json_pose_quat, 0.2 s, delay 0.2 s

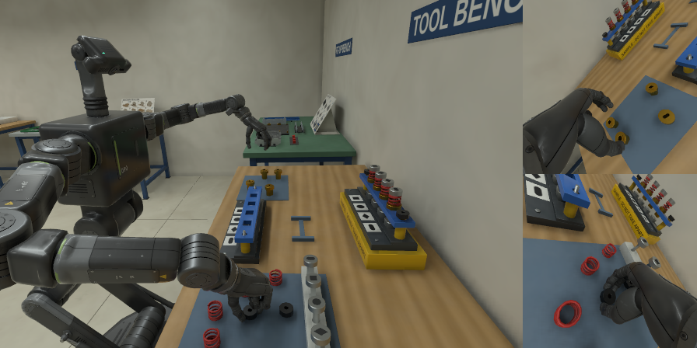R 506 -375 861, 0 0 -100, 72 70 0, 24, tips 15 28 124, 24 66 125, 7 68 125, -10 40 61, -21 39 55. L 458 416 1022, 0 0 -100, -96 29 0, 66, tips 15 -6 124, 24 -87 126, 6 -88 126, -10 -40 66, -21 -39 60. Base. Camera 591 -853 1359, -9 93 -35, 100 8 -4
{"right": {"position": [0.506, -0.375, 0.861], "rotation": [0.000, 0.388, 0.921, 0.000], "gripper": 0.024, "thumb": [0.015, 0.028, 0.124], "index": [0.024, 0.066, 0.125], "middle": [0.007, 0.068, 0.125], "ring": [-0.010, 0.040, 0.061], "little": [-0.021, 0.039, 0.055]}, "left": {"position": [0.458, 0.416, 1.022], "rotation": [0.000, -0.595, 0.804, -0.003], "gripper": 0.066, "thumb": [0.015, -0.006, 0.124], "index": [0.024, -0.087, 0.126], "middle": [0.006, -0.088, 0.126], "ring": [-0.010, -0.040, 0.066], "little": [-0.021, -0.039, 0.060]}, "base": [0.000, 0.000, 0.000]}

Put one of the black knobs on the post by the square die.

{"right": {"position": [0.507, -0.374, 0.872], "gripper": 0.009, "thumb": [0.017, 0.044, 0.119], "index": [0.023, 0.057, 0.122], "middle": [0.006, 0.059, 0.122], "ring": [-0.010, 0.041, 0.058], "little": [-0.021, 0.039, 0.053]}, "left": {"little": [-0.021, -0.039, 0.059]}}
